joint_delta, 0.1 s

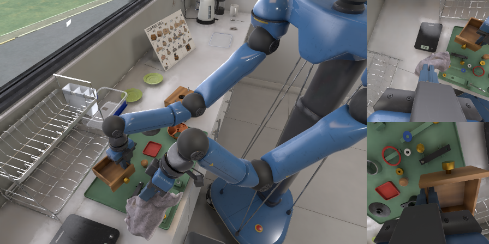R joints -2 52 53 0 -105 -113, 704 -190 963, 0 0 -100, 91 42 0, 9. L joints -15 44 98 -1 -106 -31, 695 60 1141, 57 -13 -81, -60 -74 -31, 3. Torso joints 671. Base. Camera 749 371 1737, -34 -61 -71, -88 47 1

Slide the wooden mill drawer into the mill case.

R500499504500499500491 L500500501499500500497 B500500500
